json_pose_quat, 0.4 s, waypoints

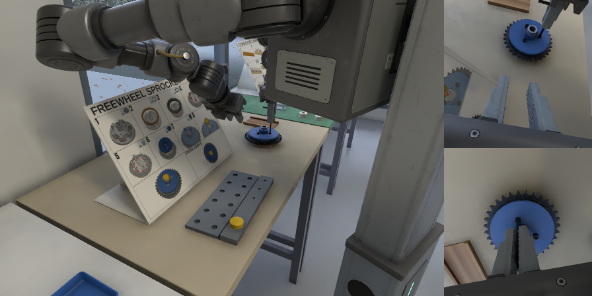R 393 -147 974, 0 0 -100, -33 94 0, 5. L 374 38 1030, 24 -66 -71, -94 -34 0, 24. Base. Camera -264 600 1358, 70 -56 -45, -63 -78 0
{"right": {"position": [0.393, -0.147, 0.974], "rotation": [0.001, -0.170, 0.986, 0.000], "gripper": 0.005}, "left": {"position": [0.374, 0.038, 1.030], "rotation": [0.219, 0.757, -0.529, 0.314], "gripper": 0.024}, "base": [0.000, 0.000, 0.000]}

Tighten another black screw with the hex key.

{"right": {"position": [0.393, -0.147, 0.973], "rotation": [0.001, 0.345, 0.939, -0.001], "gripper": 0.000}}
